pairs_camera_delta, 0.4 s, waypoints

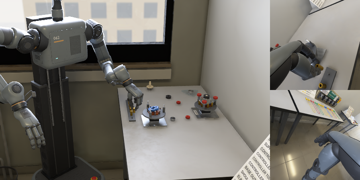R -440 210 1317, -1 92 40, 71 29 -64, 96, tips 17 -13 122, 29 106 123, 6 107 125, -18 107 121. L -2 101 1764, -1 92 40, -86 -21 46, 2, tips 17 -33 124, 25 -58 125, 6 -44 69, -13 -41 61. Base. Camera 883, 1 -92 -40

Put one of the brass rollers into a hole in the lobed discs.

R: position x=+0 y=+0 z=+0 thumb thumb_x=+0 thumb_y=+0 thumb_z=+0 index index_x=+0 index_y=+0 index_z=+0 | L: position x=+80 y=-48 z=-57 rotation rx=+0.3 ry=-16.5 rz=-7.3 grip=-2 thumb thumb_x=+1 thumb_y=-3 thumb_z=-1 index index_x=+0 index_y=+4 index_z=-1 middle middle_x=+0 middle_y=+0 middle_z=+0 ring ring_x=+0 ring_y=+0 ring_z=+0 | base forward=+0 left=+0 turn_left=+0.0
